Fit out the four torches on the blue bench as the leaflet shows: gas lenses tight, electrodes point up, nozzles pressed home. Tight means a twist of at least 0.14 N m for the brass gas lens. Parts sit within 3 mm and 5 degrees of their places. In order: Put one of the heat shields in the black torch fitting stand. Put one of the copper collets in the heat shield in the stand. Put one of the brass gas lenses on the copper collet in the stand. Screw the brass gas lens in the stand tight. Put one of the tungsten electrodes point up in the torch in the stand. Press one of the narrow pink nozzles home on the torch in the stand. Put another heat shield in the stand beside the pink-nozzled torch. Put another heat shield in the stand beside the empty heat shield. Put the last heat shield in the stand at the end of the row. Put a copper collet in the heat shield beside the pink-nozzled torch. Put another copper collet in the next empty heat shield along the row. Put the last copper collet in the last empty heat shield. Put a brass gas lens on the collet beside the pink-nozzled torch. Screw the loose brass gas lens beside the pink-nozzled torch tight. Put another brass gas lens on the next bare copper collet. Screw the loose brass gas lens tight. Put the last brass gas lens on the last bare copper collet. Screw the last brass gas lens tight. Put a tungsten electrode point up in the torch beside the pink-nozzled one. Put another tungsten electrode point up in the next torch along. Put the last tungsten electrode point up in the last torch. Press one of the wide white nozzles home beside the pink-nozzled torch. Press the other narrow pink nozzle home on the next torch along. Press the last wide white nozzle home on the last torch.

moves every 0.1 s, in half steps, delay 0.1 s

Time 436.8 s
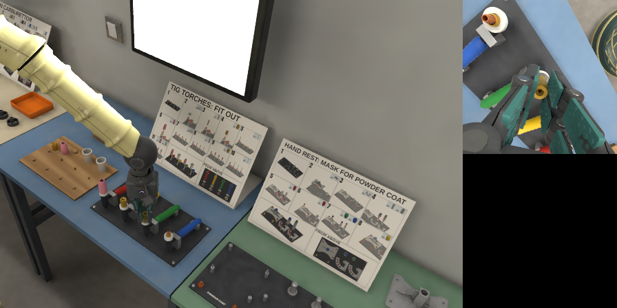C540 R459727443501600501400501494014e371586440

hold
hold
R500498500
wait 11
R500500500500500500514
R500500500500500500509
hold
hold
hold
hold
hold
hold
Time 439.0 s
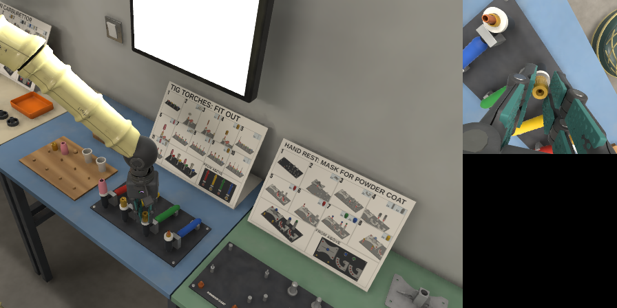C540 R459727443501600501400501494023e371586440

hold
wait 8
R498498501500490500500
R498498501500466500500
R499500498500448500500
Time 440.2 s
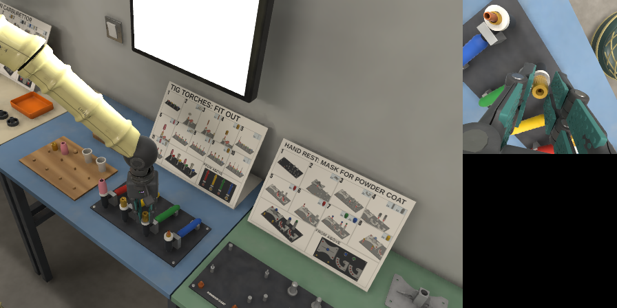C540 R459727443501600501401501488023e372586439

R499500498500440500500
R500500500499440498500
R499498503499440498500
R498498501500440500500
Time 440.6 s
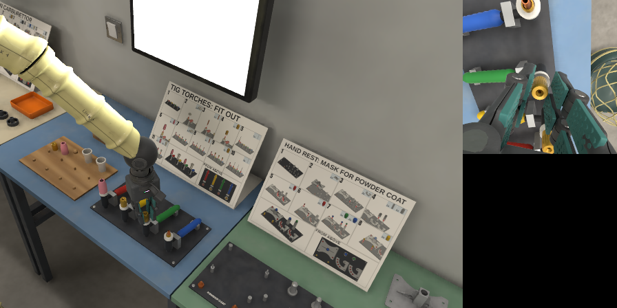C540 R459727443501600501416501446023e377582429

R500500500500438500500
R500500500500440500500
R498498501499440498500
R500498500499440498500
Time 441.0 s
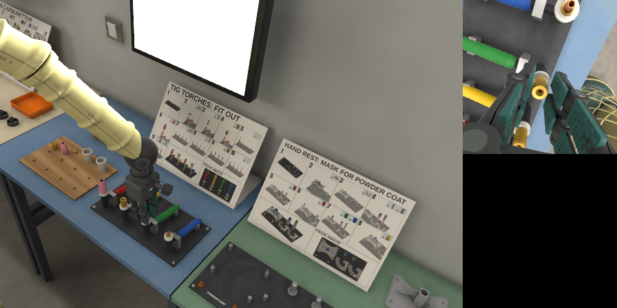C540 R459727443501600501450501414023e383579418

R500500500500440500500
R500500500500440500500
R498500501500440500500
R497500499497440499500
